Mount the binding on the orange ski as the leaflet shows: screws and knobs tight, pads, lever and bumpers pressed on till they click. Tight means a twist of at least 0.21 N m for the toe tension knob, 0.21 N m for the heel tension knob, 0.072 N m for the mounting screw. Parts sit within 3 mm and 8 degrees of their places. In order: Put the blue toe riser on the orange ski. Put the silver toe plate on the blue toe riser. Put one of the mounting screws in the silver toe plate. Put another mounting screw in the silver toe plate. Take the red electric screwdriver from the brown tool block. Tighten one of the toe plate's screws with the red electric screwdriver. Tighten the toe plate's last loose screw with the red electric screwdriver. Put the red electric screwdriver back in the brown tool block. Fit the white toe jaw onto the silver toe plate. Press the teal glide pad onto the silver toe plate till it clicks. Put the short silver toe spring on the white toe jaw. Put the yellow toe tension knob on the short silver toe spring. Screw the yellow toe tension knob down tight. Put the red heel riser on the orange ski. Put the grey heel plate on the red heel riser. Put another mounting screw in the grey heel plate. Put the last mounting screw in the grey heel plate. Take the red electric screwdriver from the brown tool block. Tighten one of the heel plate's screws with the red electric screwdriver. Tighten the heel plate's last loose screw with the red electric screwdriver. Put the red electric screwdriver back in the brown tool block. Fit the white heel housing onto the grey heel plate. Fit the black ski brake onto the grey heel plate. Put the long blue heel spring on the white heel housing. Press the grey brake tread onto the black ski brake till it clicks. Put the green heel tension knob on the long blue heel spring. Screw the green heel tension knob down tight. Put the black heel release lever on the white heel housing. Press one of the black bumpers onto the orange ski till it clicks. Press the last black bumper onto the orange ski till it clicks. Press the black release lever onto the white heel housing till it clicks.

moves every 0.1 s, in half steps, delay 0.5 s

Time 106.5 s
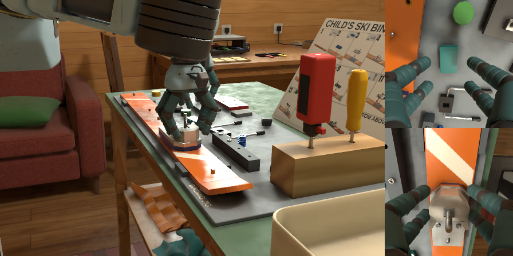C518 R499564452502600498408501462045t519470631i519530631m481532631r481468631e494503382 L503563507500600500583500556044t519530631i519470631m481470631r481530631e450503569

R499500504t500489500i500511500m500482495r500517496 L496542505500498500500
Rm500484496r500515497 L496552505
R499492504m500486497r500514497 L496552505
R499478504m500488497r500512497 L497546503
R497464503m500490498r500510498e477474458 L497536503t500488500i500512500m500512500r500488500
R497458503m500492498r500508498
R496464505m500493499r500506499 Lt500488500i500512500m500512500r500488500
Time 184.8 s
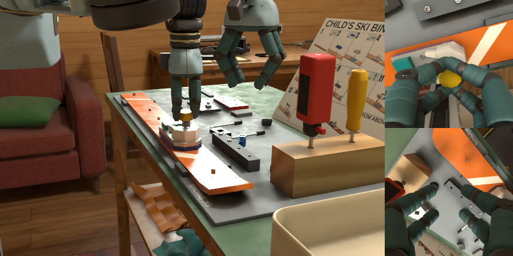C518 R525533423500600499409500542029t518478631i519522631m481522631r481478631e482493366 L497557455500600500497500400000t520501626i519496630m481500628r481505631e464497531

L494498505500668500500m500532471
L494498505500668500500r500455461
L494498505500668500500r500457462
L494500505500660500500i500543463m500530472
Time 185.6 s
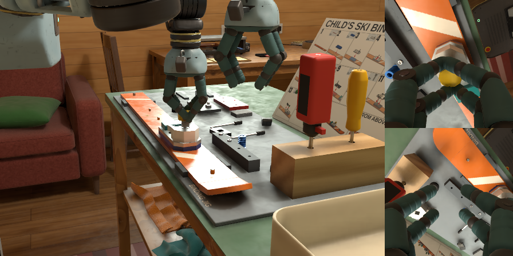C518 R525533422500600499409500542029t518478631i519522631m481522631r481478631e482493366 L498557455500600500405500532000t521498625i519491632m481504626r481509632e464495531

hold
Lr500452459
hold
Lt498485489i500542464m500528474r500453461
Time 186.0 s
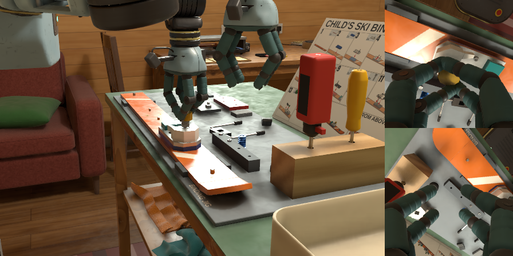C518 R525533422500600499409500542029t518478631i519522631m481522631r481478631e482493366 L498556455500600500438500579000t521497625i519492631m481505626r481511633e464495531

Lt498494495i500531478m500516486r500463474
Lt498515503i500503495m500489501r500491492
Lt498529506i500481500m500468506r500514498
Lt498530507i500478501m500462507r500516499
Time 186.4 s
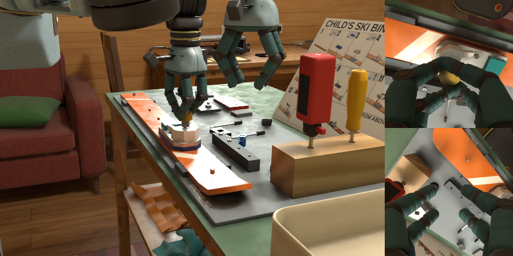C518 R525533422500600499409500542029t518478631i519522631m481522631r481478631e482493366 L498556455500600500443500582000t521497625i519493631m481506626r481512633e464495531

Lt498537508i500478502m500457508r500515500
Li500488501m500461504
Lt499505500i500495500m500488501
L494498505t500496500i500499500m500502500
L494486505m500509500
L496472507500494500500t500497500
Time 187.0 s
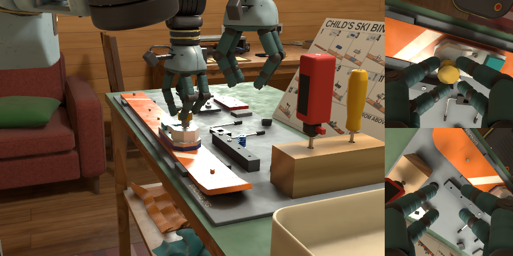C518 R525533423500600499409500542029t518478631i519522631m481522631r481478631e482493367 L497556455500600500443500582034t519526631i519475631m481478631r481525631e464495531

L497472510500472500500
L498478514500444500500
L497488518500418500500
L496494522500402500500
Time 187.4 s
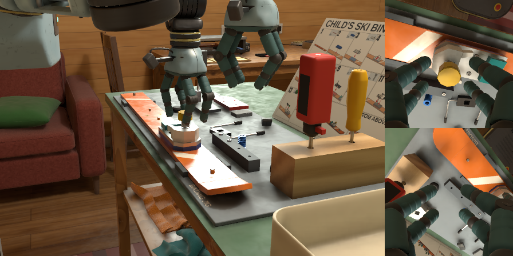C518 R525533422500600500409500542029t518478631i519522631m481522631r481478631e482493366 L497556455500600500443500582045t518531632i519470631m481465631r481529631e464495531

L495498524500394500500
L497502524500394500500e503506463
L496508520500410500500e502514461
L497518516500432500500e504516453
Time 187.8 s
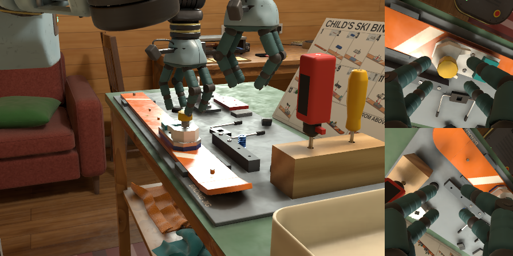C518 R525533422500600499409500542029t518478631i519522631m481522631r481478631e482493366 L498552456500600500430500572043t518529631i519470631m481470631r481529631e464493532

L497526511500458500500
L496532507t500494500i500506500m500505500r500495500
L496524505
Lt500494500m500505500r500495500
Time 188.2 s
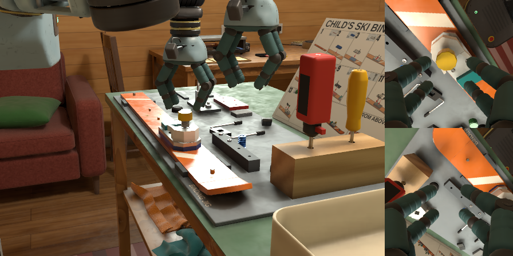C518 R525533422500600499409500542029t518478631i519522631m481522631r481478631e482493366 L498552459500600500403500524043t518529631i519470631m481470631r481529631e464493534

Lt500494500i500506500m500505500r500494500
Lt500494500i500506500m500505500r500494500
Lt500499500i500506500m500505500r500494500
L496504505i500506500m500505500r500494500
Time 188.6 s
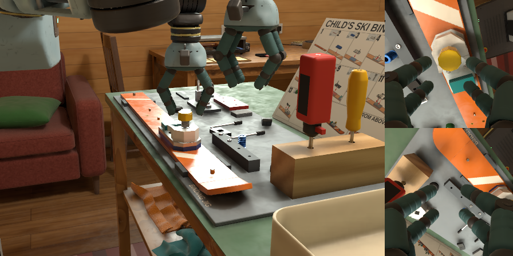C518 R525533422500600499409500542029t518478631i519522631m481522631r481478631e482493367 L498555460500600500400500501038t518527632i519472631m481472631r481527631e464495536

Lt500500499i500501499m500505500r500494500
Lm500505500r500494500
Li500500499m500505500r500494500
Lm500505500r500494500
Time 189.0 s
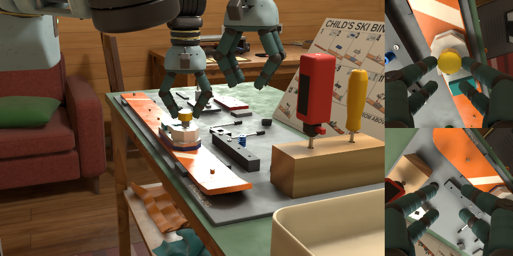C518 R525533422500600499409500542029t518478631i519522631m481522631r481478631e482493367 L497556460500600500400500500026t518521632i519479632m481478631r481520631e464496536

Lm500505500r500494500
Lm500505500r500494500
Lm500505500r500494500
L497502503500502500500m500505500
